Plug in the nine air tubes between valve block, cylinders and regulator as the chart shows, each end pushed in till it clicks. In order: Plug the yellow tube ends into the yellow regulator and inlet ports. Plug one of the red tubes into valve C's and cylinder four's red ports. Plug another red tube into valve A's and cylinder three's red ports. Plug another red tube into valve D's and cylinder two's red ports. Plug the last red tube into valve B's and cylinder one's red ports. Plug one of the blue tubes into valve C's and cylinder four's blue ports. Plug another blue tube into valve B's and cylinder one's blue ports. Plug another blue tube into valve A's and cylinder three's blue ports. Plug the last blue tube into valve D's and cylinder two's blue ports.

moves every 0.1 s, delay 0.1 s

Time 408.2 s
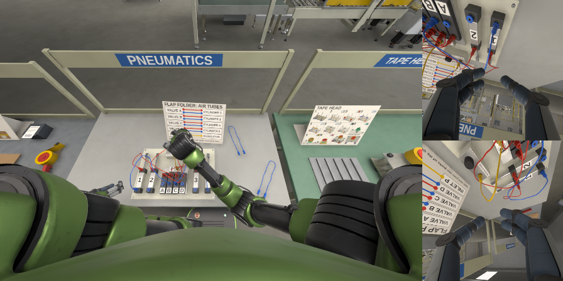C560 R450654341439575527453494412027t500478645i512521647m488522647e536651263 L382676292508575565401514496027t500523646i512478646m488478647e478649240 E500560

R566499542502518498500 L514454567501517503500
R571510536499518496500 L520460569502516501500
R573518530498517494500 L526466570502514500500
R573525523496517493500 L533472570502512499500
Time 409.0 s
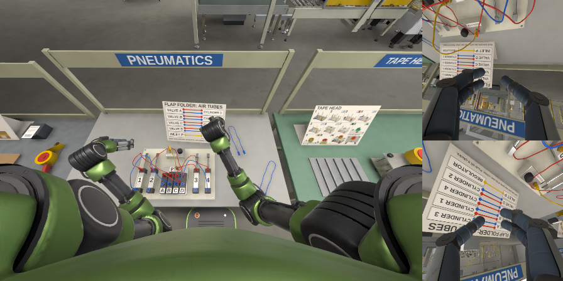C560 R498663365462582544422498437027t500478645i512521647m488522647e546653263 L399651339527574561405510530027t500523646i512478646m488478647e447655245 E500560

R562550493489513491500 L560492555505507497500
R560553490487513491500 L564496551506507497500
R558555488486513491500 L567499547507507497500
R557556488485513491500 L571504541507507497500
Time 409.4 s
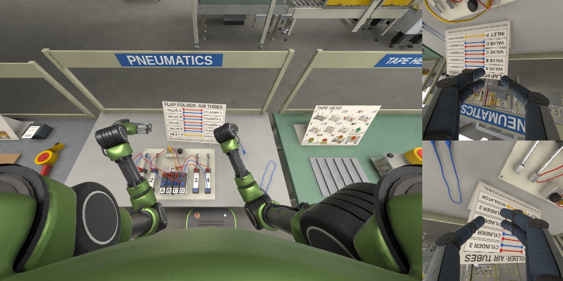C560 R520680364478590537413499451027t500478645i512521647m488522647e551654259 L419647360535570562408511539027t500523646i512478646m488478647e443655252 E500560

R556556488484512491500 L573507536507507498500
R553558489483512491500 L576510531507508498500
R549558490482511492500 L577513527508509498500
R537554493482509493500 L578516522507510498500
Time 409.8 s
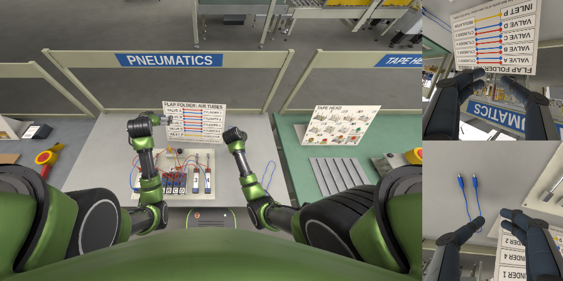C560 R540701360492597521406500465027t500478645i512521647m488522647e552654259 L444649374542564564412510547027t500523646i512478646m488478647e445655255 E500560

R525547495483506494500 L578518519507511498500
R512530497488503496500 L577519516506511498500
R505514498 L574519515505511498500
L564516512504510498500
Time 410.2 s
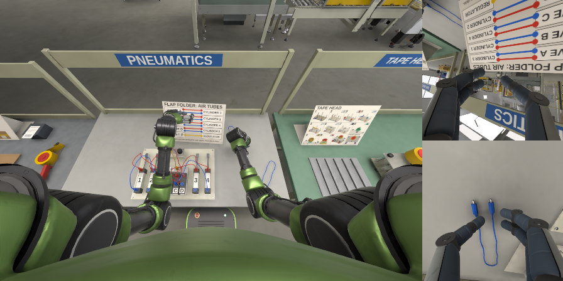C560 R550718357501600501404501473027t500478645i512521647m488522647e551652268 L471654381551558564419507558027t500523646i512478646m488478647e447655256 E500560

L551513509502508498500
L533509505501505499500
L517505503
L506502500
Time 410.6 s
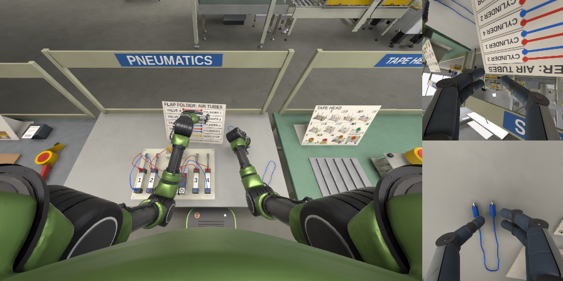C560 R551719357501600500404501473027t500478645i512521647m488522647e551652269 L491659385558555560425506566027t500523646i512478646m488478647e450654261 E500560

hold
R500499499 L500500499
hold
hold
hold
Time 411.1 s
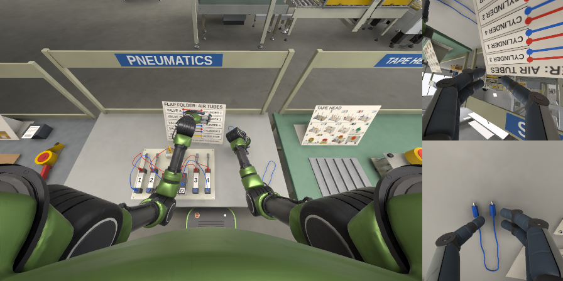C560 R551719357501600500404501473027t500478645i512521647m488522647e551652269 L492660386558555560426506567027t500523646i512478646m488478647e450654261 E500560

hold
R499500499
L499499498
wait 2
L499500499
hold
